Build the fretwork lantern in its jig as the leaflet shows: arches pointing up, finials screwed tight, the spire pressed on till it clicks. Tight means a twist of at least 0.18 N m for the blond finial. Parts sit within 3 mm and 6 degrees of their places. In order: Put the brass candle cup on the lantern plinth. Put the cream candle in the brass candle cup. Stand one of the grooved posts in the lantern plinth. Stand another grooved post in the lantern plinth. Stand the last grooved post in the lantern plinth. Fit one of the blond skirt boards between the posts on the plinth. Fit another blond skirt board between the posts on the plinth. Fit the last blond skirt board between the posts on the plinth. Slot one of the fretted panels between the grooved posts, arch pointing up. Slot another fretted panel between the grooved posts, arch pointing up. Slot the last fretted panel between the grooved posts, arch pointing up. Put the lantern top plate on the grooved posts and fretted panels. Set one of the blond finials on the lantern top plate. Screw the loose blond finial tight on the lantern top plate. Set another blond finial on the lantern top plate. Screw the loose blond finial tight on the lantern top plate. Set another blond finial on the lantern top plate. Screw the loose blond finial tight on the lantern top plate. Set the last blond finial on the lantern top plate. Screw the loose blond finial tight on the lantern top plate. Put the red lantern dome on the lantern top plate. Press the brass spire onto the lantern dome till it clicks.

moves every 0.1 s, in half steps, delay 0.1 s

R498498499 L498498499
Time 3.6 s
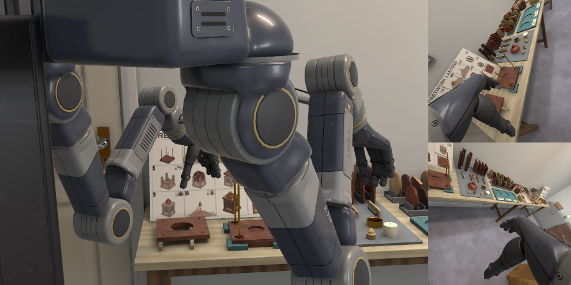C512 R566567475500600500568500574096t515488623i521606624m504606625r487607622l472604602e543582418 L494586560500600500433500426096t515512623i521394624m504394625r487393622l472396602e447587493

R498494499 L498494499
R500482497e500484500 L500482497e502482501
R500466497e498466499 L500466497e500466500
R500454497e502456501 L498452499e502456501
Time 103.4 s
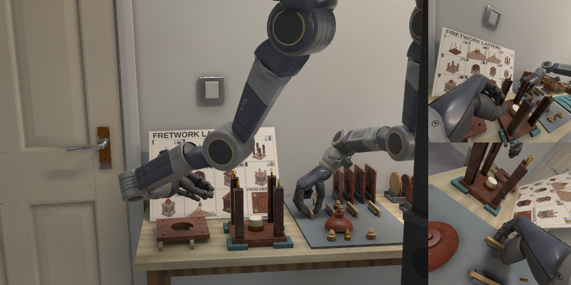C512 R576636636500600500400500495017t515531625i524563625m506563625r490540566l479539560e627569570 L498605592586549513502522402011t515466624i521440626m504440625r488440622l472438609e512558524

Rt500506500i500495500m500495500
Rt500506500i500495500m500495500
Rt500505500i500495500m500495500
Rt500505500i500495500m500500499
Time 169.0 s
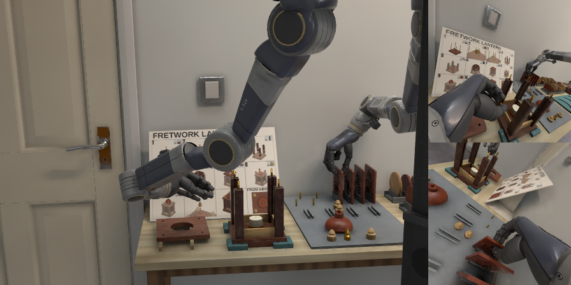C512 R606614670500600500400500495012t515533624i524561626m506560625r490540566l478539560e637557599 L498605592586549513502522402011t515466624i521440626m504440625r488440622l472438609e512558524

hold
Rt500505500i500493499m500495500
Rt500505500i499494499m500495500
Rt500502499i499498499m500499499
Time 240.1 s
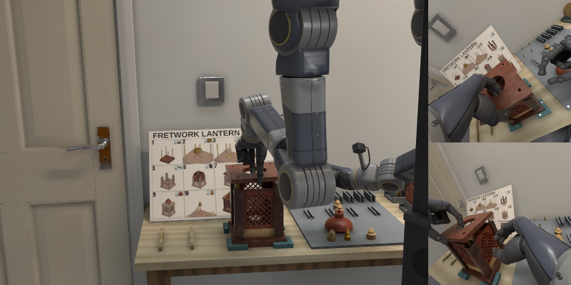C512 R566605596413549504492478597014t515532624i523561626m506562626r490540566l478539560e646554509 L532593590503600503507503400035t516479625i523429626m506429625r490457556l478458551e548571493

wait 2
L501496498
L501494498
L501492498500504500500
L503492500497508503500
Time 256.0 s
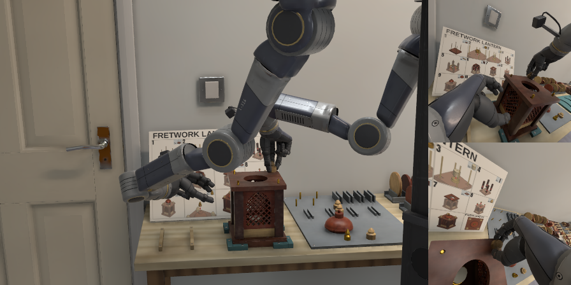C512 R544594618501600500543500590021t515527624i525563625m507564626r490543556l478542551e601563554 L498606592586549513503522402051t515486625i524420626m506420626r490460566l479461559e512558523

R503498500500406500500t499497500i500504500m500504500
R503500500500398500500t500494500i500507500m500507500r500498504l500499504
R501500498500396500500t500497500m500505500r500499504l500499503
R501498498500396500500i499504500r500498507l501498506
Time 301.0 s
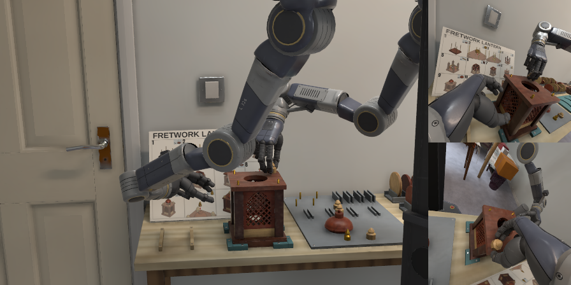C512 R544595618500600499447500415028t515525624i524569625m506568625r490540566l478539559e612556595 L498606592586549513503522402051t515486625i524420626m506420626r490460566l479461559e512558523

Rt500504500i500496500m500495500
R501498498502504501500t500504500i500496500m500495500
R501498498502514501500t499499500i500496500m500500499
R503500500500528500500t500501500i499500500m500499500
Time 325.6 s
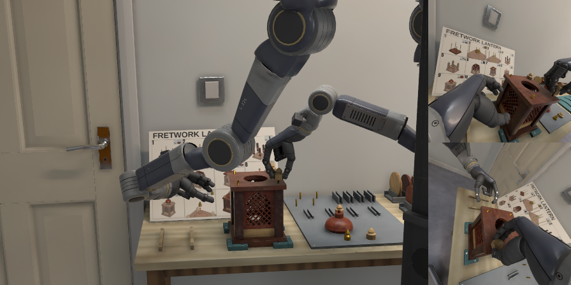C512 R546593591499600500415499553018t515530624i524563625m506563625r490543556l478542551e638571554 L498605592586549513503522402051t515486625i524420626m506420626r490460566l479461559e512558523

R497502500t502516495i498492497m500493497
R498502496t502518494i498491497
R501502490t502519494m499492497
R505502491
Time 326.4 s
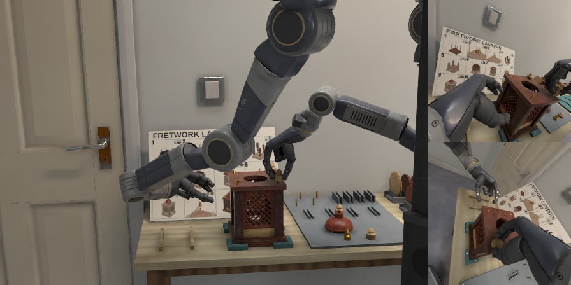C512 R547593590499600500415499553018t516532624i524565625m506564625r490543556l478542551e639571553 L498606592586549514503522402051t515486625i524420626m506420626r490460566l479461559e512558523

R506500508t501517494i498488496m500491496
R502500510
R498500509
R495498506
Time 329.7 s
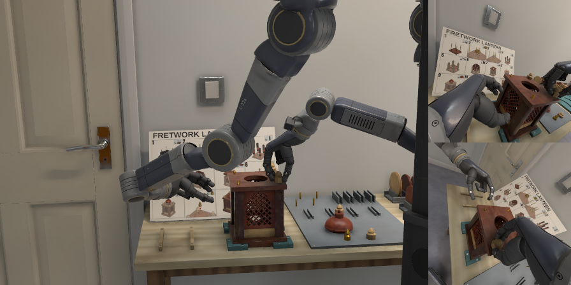C512 R546595590500600500431500573018t514531624i524564625m506564624r490543556l478542551e637571556 L498605592586549514503522402051t515486625i524420626m506420626r490460566l479461559e511558523

R503500500500580500500
R503500500500582500500
R503500500500582500500
R503500500500578500500
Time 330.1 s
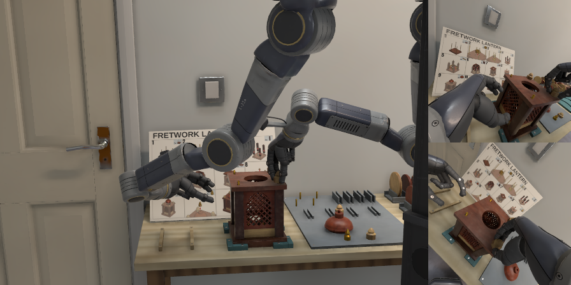C512 R546595590500600500485500599017t514531624i524564625m506564624r490543556l478542551e625570567 L498606592586549514503522402051t515486625i524420626m506420626r490460566l479461559e512558523

R503500500500564500500
R504500498500546500500
R504500498497526500500
hold
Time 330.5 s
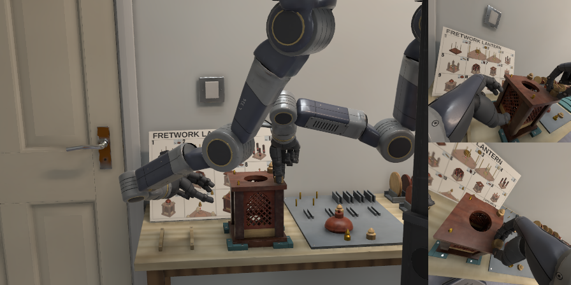C512 R546595590500600501521500598017t514531624i524563625m506564624r490543556l478542551e615567570 L498606592586549513503522402051t515486625i524420626m506420626r490460566l479461559e512558523

hold
R506496500t503515496i499492498m500493498
R504494498500494500500t501505499i499497499m500498499
R503494500500468500500t499499500i500501500m500501500
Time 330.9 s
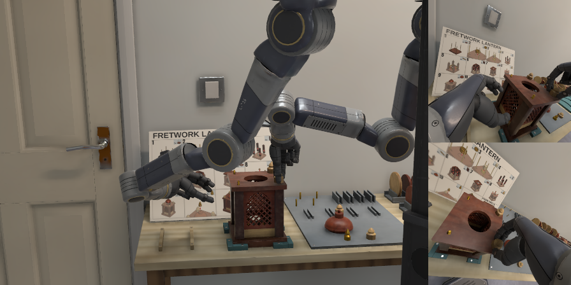C512 R546595590500600500520500598018t515530624i524564625m507564625r490543556l478542551e615567570 L498606592586549513503522402051t515486625i524420626m506420626r490460566l479461559e512558523

R503496500500436500500t499498500i500502500m500502500
R503496500500412500500t499497500i500503500m500503500
R504498498500398500500t499497500i500504500m500504500
R503498500500396503500t500494500i500504500m500504500r500498504l501498502
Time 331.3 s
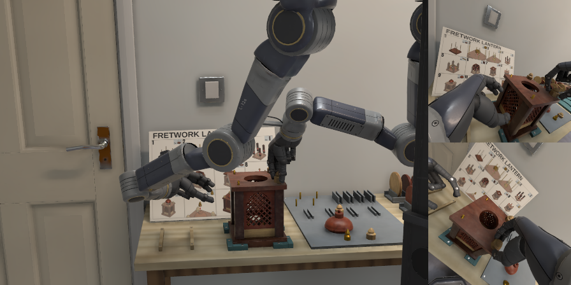C512 R546594590501600499461501592026t514527624i524567625m506568625r490543556l478542551e630570563 L498605592586549513503522402051t515486625i524420626m506420626r490460566l479461559e512558523

R503498500500400503500t501496500i500503500m500503500r500499504l500499503
R503498500500404503500i500502500r500498507l501498505
R500498500500408503500l500499503
R500498500500406503500m500501500r500499505
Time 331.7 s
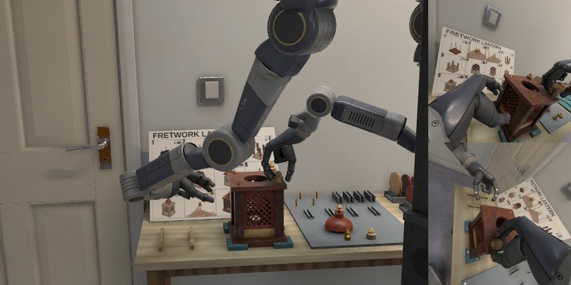C512 R546594590501600500410501543032t515523624i524570625m506571625r490540563l479540556e638571555 L498605592586549514503522402051t515486625i524420626m506420626r490460566l479461559e511558523

R502500501500400503500i500501500r500500502l500500502
R503500500499396502500r500500502
R503498500499392502500
R503498500500390500500l500500502
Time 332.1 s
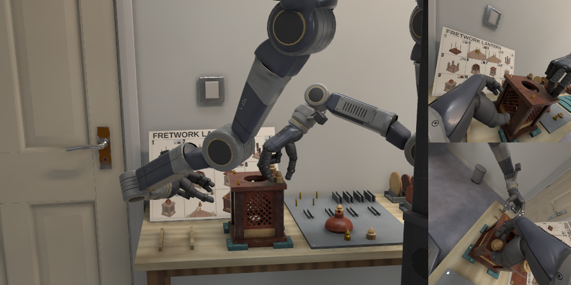C512 R546594590500600500405500467033t515523624i524571625m506571625r490540566l478540558e632570566 L498605592586549514503522402051t515486625i524420626m506420626r490460566l479461559e512558523

R503498500500390500500
R501498498498394499500e449460604
R501498498498406499500
R503498500498428499500
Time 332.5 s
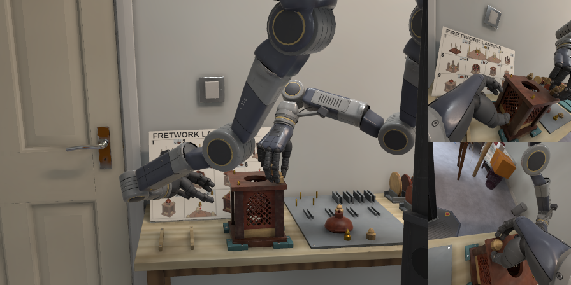C512 R546594590500600501455501411033t515523624i524571625m506571625r490540566l478540559e621563586 L498606593586549513503522402051t515486625i524420626m506420626r490460566l479461559e512558523

R504498498497462500500
hold
hold
hold
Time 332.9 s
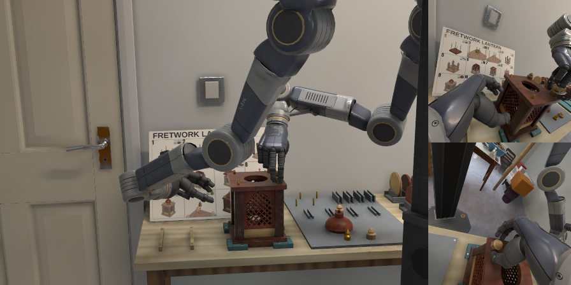C512 R546594590500600499471499404033t515523624i524571625m506571625r490540566l478540559e619561589 L498606592586549513503522402051t515486625i524420626m506420626r490460566l479461559e512558523

Rt500505500i500496500m500496500
hold
R501500498t500505500i500496500m500496500
Rt500504500i500496500m500496500
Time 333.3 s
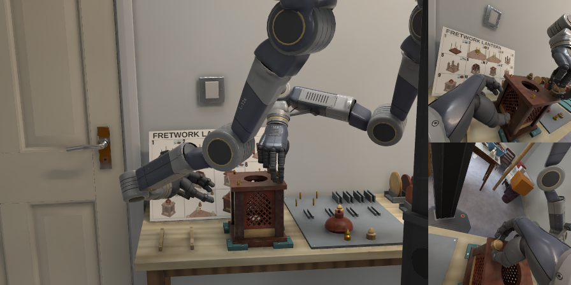C512 R546594590500600499470499404025t515527624i524568625m506567625r490540566l478540559e619561589 L498606592586549513503522402051t515486625i524420626m506420626r490460566l479461559e512558523

Rt500504500i500496500m500496500
R501500498502504501500t500499500i500496500m500496500
R501500498502516501500i500495500m500501500
R503500500500534500500t501505499i499499500m500499500
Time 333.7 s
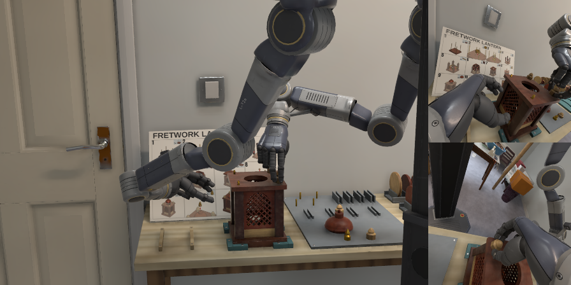C512 R546594590499600500466500406022t515527625i524564626m506564625r490540566l478540559e620562588 L498606592586549513503522402051t515486625i524420626m506420626r490460566l479461559e512558523

R504500498500556500500t502515496i499496498m500495498r500500498l501500498
R504500498500572500500t502518495i498495498m499493498r500500497
R503498497500580500500t502514496m500495498r500500497l501500497
R503498497500582500500t503515496i499493498m500494498r500500497
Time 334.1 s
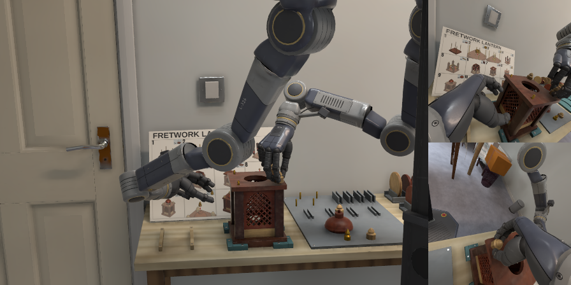C512 R546594590500600500425500434019t514530624i523564625m506564625r490540563l479540557e627567576 L498606593586549513503522402051t515486625i524420626m506420626r490460566l479461559e512558523

R501498498500580500500t503516495i499492497m500493497r500500497l500500498
R501498498500580500500t503519494i499491497m499492497r500500497l500500498
R501498498500582500500t503520493i498490497m499491496r500500497l500501498
R501498498502582501500r500501497l500501498
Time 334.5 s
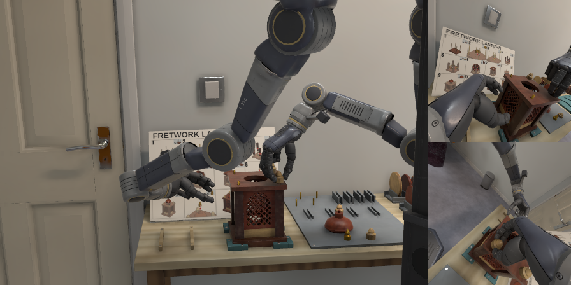C512 R546594590500600499401500489018t514530624i524564625m506563625r490540560l479540554e634571561 L498605592586549513503522402051t515486625i524420626m506420626r490460566l479461559e511558523

R501498498503580500500l500501498
R501498498500580500500m500492497r500501498l500501498
R500498500500582500500
R500498500500582500500
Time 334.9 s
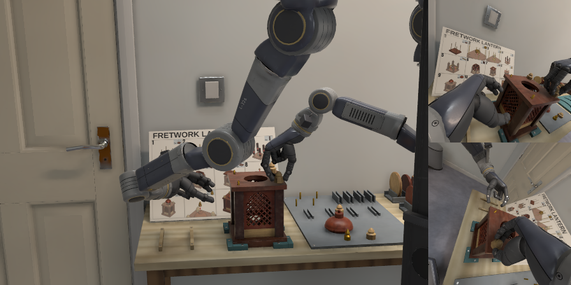C512 R546594590500600500412500548018t514531624i523564625m506563624r491541557l478541552e638571554 L498605592586549513503522402051t515486625i524420626m506420626r490460566l479461559e511558523

R501498498500582500500r499501499
R501498498500582500500
R502498501501580498500
R502498501501580498500r500502499l500500499
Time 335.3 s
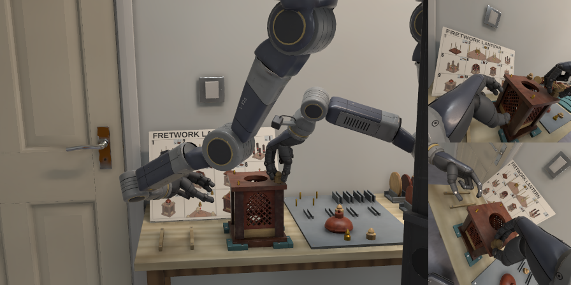C512 R546594590500600500455500589018t514531624i523564625m506563625r490542556l478542552e633571561 L498605592586549513503522402051t515486625i524420626m506420626r490460566l479461559e511558523

R502498501500582500500
R502498501500580500500
R503498503500566497500
R503498503500548497500
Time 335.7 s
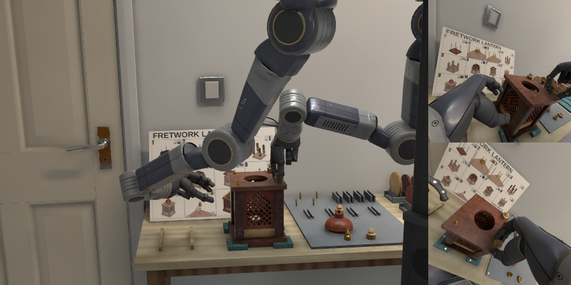C512 R546594590499600501509499600018t514530624i523564625m506563625r490543556l478542551e619568570 L498606592586549514503522402051t515486625i524420626m506420626r490460566l479461559e511558523

R504498501498526499500
hold
R504498501498502499500
hold
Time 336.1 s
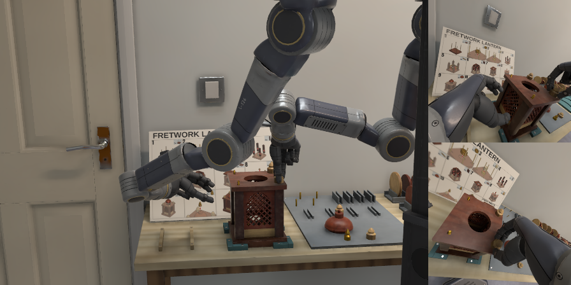C512 R546594590499600500521500598018t514530624i523564625m506563625r490543556l478542551e615567570 L498606592586549514503522402051t515486625i524420626m506420626r490460566l479461559e511558523

Rt503515496i499493498m500494498
Rt501505499i500497499m500498499
R503500500500494500500t500499500i500501500m500501500
R503500500500468500500t500498500i500502500m500502500
R503500500500438500500t500497500i500504500m500504500
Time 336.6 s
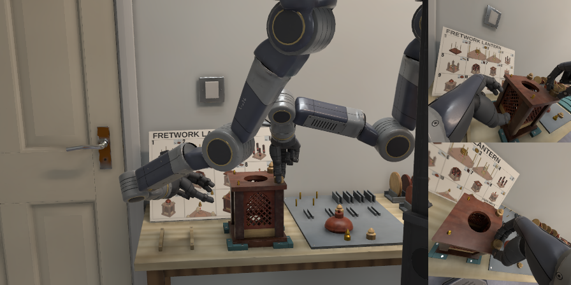C512 R546594590500600500516500599021t514528624i524565625m506564625r490543556l478542551e618568570 L498606592586549513503522402051t515486625i524420626m506420626r490460566l479461559e511558523

R504500498500414500500t500497500i500504500m500504500
R504498498500398500500t501495500i500505500m500505500r500498504l500499504
R504498498500398500500l500499503
R504498498500404503500m500503500r500498507l501498505
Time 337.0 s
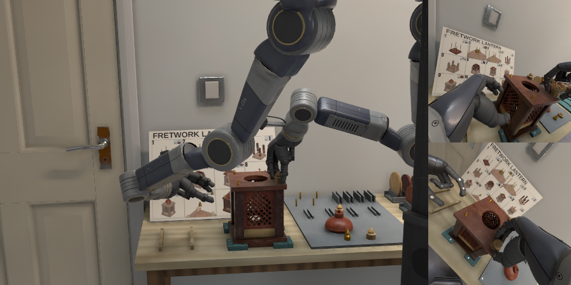C512 R546594590501600500452501588030t514524624i524570625m506569625r490542558l478541553e634571560 L498605592586549513503522402051t515486625i524420626m506420626r490460566l479461559e511558523

R501500498500408503500r500499504l500500503
R500500500500408503500r500500504l500501503
R502500501500406500500r500500502l500500502
R503500500500400500500r500500502
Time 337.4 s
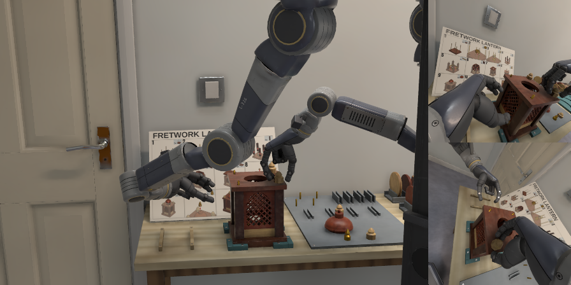C512 R546594590500600500407500536034t515522624i524571625m506571625r490541564l478541557e637571555 L498605592586549514503522402051t515486625i524420626m506420626r490460566l479461559e511558523

R501498498499392502500r500500502
R501498498499388502500l501500501e464490590
R501498498499388502500r500499501
R504500498498390499500
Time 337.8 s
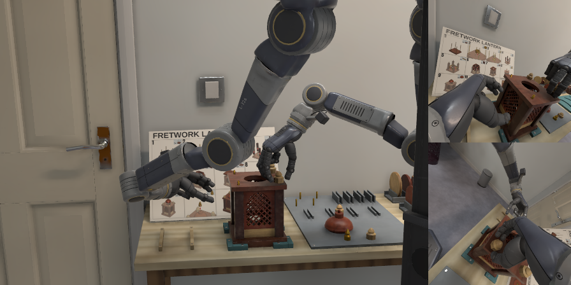C512 R546595590500600501409500458034t515522624i524571625m506571625r490541566l478540558e630569572 L498605592586549514503522402051t515486625i524420626m506420626r490460566l479461559e511558523

R504498498498394499500l500499501
R504498498498406499500
R503496497498428499500
R503498497498462499500
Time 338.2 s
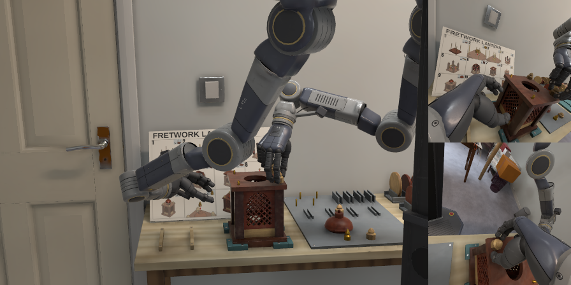C512 R546595590500600500461500408034t515522624i524571625m506571625r490540566l478539559e620561589 L498606593586549513503522402051t515486625i524420626m506420626r490460566l479461559e512558523

R503498500500488500500
hold
hold
Rt500505500i500496500m500496500
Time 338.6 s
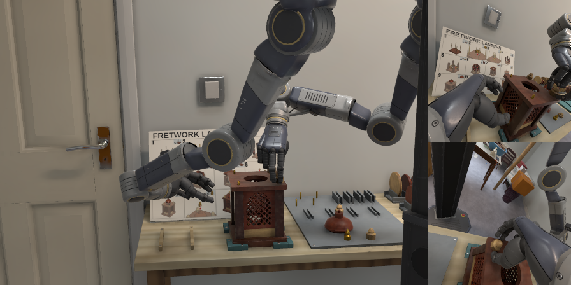C512 R546594590500600500471500404034t515522624i524571625m506571625r490540566l478539559e619561590 L498605592586549513503522402051t515486625i524420626m506420626r490460566l479461559e512558523

hold
R501500498500502500500i500496500m500496500
Rt500504500i500496500m500496500
Rt500504500i500496500m500496500
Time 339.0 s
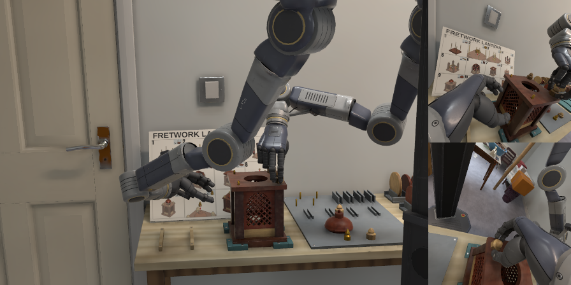C512 R546594590500600500470500404025t515526624i524567625m506567625r490540566l478539559e619561590 L498606592586549513503522402051t515486625i524420626m506420626r490460566l479461559e512558523

R503500500500502500500t500499500i500496500m500496500
R503500500500516500500i500496500m500496500
R504500498500534500500t500502500i500499500m500501500
R504500498500556500500t501511498i499497499m500497499r500501499l501500499
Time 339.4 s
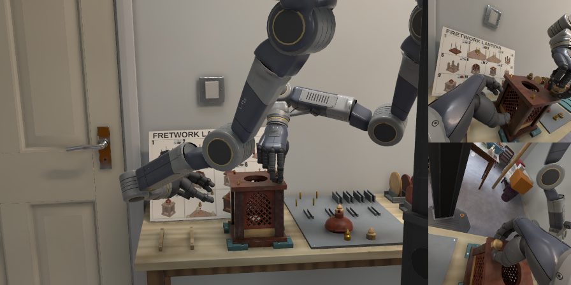C512 R546594590500600500462500407022t515526624i524563626m506563625r490540566l478539559e621562587 L498606592586549513503522402051t515486625i524420626m506420626r490460566l479461559e512558523

R503500500500572500500t502519495i499494497m500494497r500500497l501500497
R503498500500580500500t502515496i499494498
R503498500502582501500t502514496i499493498m500492497r500500497l501500497
R501498498502580501500t502514496i499492498m500491497r500500497l501500497
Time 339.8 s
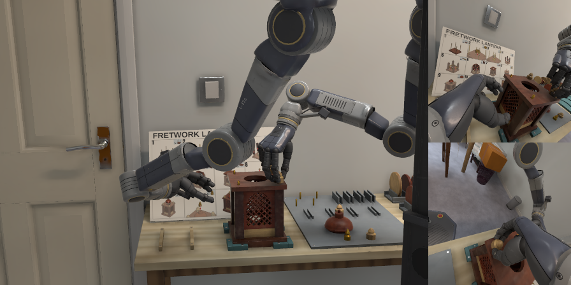C512 R546595590500600500420500440018t515530624i524563625m506564625r490540563l479539557e629569572 L498606592586549513503522402051t515486625i524420626m506420626r490460566l479461559e512558523

R501498498500580500500t502516495i498491497m500490496r500500497
R501498498500580500500t502515496i499492498m500491497r500500497l500500498
R503498500500580500500t502514496i499493498m499492497r500500497l500500498
R503498500500580500500l500501498
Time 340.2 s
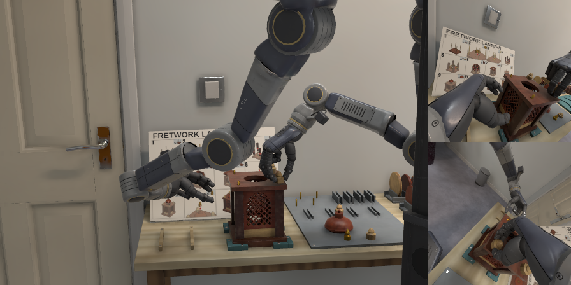C512 R546595590500600500400500497018t515530624i524562625m507564625r491540560l479539554e636571558 L498605592586549514503522402051t515486625i524420626m506420626r490460566l479461559e511558523

R501498498502582501500t502515496i498493498r500501498
R503498500502582501500l500501499
R503498500500580500500t502517495i498492498m500491497l500501499
R503498500500582500500t502519494i498490497m500490496r499501499
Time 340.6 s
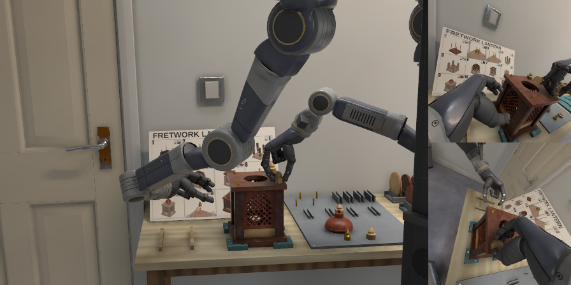C512 R546594590499600500416500554018t515530624i524563625m506564625r491540558l479540552e638571555 L498605592586549513503522402051t515486625i524420626m506420626r490460566l479461559e511558523

R503498500501582498500t502520493m500489495l500501499
R503500500500582500500r499501499
R503500500500582500500r500502499
R504500498500582500500
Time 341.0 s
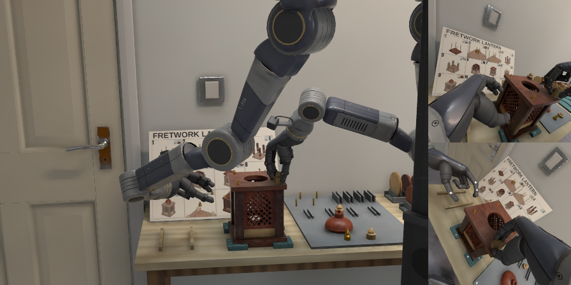C512 R546595590499600500462500593017t515530624i524562625m506564625r490541556l478541551e629570565 L498606592586549514503522402051t515486625i524420626m506420626r490460566l479461559e511558523

R504500498498578499500
R503498500498564499500
R504498498498546499500t501516495i499491497m500491496
R504498498500526500500t501514496i499493498m500492497
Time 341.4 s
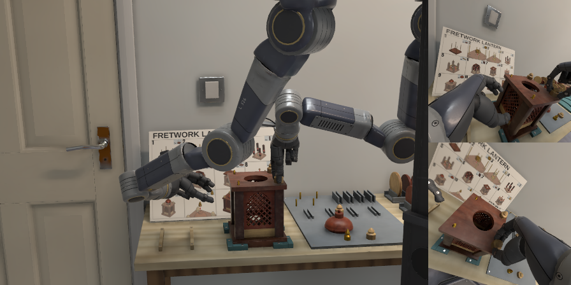C512 R546595590500600500514500599017t515530624i524562625m506564625r490543556l478541551e616567571 L498606593586549513503522402051t515486625i524420626m506420626r490460566l479461559e511558523

Rt501513496
hold
Rt501514496
R504500498t501512497i499494498m500493498
Rt500504499i500498499m500498499
R504500498500494500500t500499500i500501500m500501500
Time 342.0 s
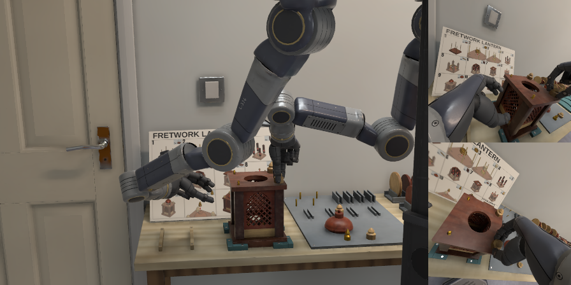C512 R546595590500600500521500598018t515530624i524562625m506564625r490543556l478541551e615567571 L498606592586549513503522402051t515486625i524420626m506420626r490460566l479461559e512558523

R503500500500468500500t500498500i500502500m500502500e530508502
R503500500499438502500t500497500i500503500m500503500
R506500500499412502500t500496500i500504500m500504500
R504500498500398500500t500494500i499507500m500504500r500500503l500500503
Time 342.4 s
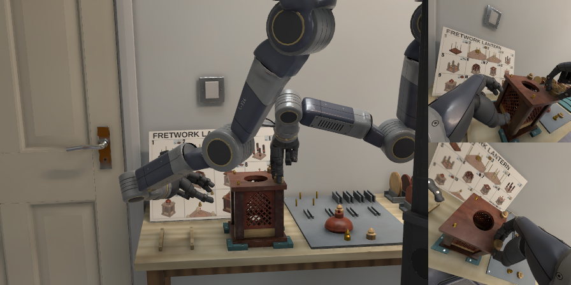C512 R546595590500600499489501599024t515527624i525565625m506567625r490543556l478541551e626570567 L498606592586549514503522402051t515486625i524420626m506420626r490460566l479461559e512558523

R503498500502398501500t500496500m500503500r500499504l500499503
R502496501502404501500r500498507l501498506
R502496501500408503500l500499504
R499498502500408503500r500501503l500500503
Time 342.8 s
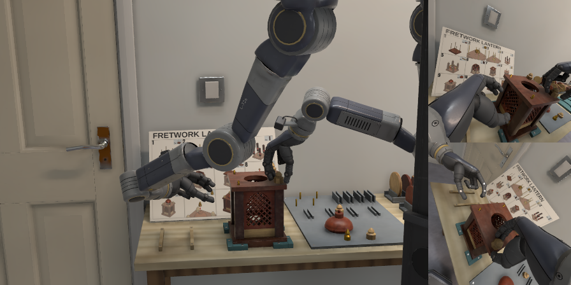C512 R546595590501600500424501565034t515522624i524572625m506571625r490541562l479540556e638571555 L498605592586549514503522402051t515486625i524420626m506420626r490460566l479461559e511558523

R500500503500408503500r500500502l500500502
R502500501500402503500r500500502
R503498500500396503500r500499502
R503498500500392500500l500500501
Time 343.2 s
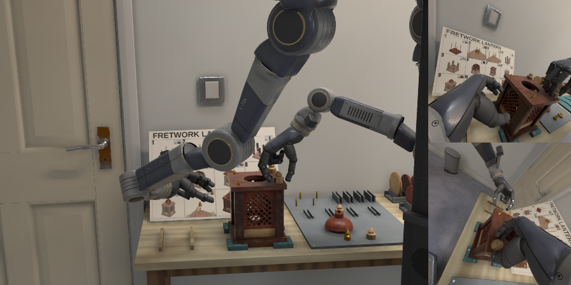C512 R546595590500600500400500499034t515522624i523572625m506571625r490541565l478540558e635571561 L498605592586549514503522402051t515486625i524420626m506420626r490460566l479461559e511558523

R503498500500390500500
R503498500498390499500
R503498500498392499500l501499501
R503496500498404499500
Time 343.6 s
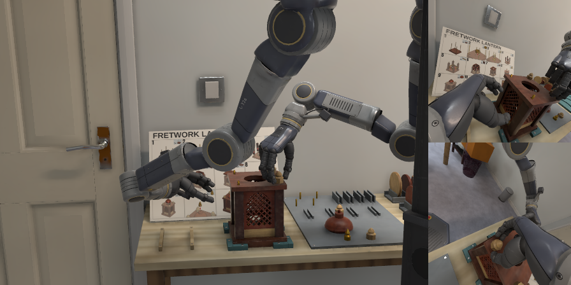C512 R546595590500600501432501427034t515522624i523572625m506571625r490541566l478540559e625565582 L498606593586549513503522402051t515486625i524420626m506420626r490460566l479461559e512558523

R504496498500426500500
R504498498500460500500e476476537
R504498498500486500500
hold
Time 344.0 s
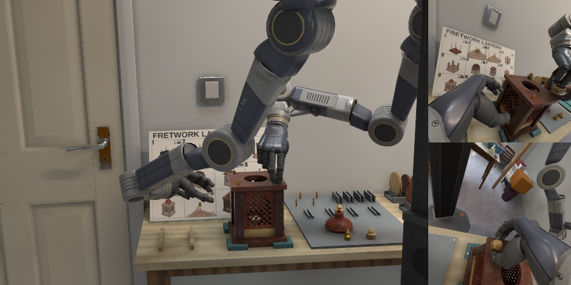C512 R546595590500600500471500404034t515522624i523572625m506571625r490540566l479539560e619560591 L498606592586549513503522402051t515486625i524420626m506420626r490460566l479461559e512558523

hold
R501500498t500505500i500495500m500495500
hold
R501500498500502500500t500505500i500495500m500495500
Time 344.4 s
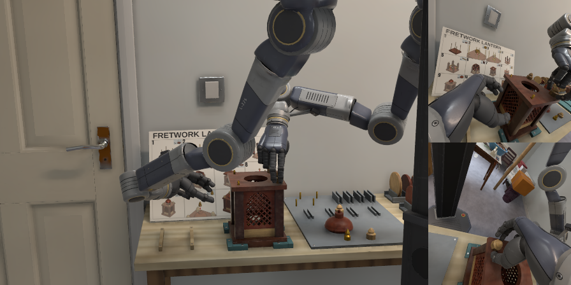C512 R546595590500600500471500404029t515525624i524569625m506569625r490540566l479539560e619560591 L498606592586549513503522402051t515486625i524420626m506420626r490460566l479461559e512558523

R503500500t500504500i500495500m500495500
Rt500504500i500495500m500495500
R503500500500504500500t500499500i500495500m500499500
R503500500500516500500t501504499i500498499m500497499
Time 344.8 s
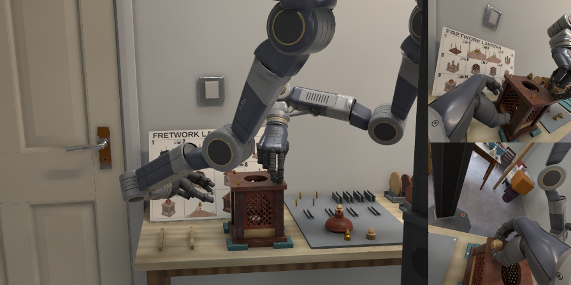C512 R546595590500600500470500405021t515528625i524564626m506564626r490540566l479539560e619560590 L498606592586549514503522402051t515486625i524420626m506420626r490460566l479461559e512558523

R503500500500534500500t501513496i499495498m500494497r500500498l500500498
R503500500500556500500t502516496i499494498m500492497r500500497
R501498498500572500500l501500497
R501498498500580500500i499493498r500500497
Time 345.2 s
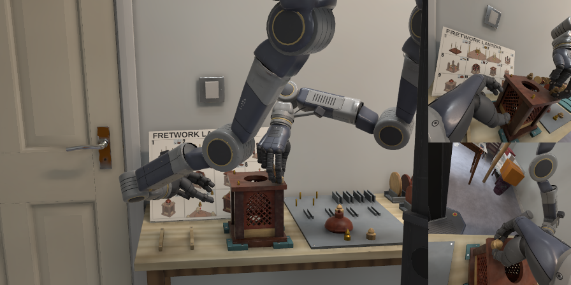C512 R546595590500600500442500419018t514530624i524563625m507563625r490540564l479539558e626566582 L498606593586549513503522402051t515486625i524420626m506420626r490460566l479461559e512558523

R501498498502580501500r500500497l501501497
R501498498502580501500t503516495i498492497m499492496r500500497
R501498498500580500500t503517494i498491497m499491496r500500497l500500498
R503500500500580500500t503518494r500500497l500500498
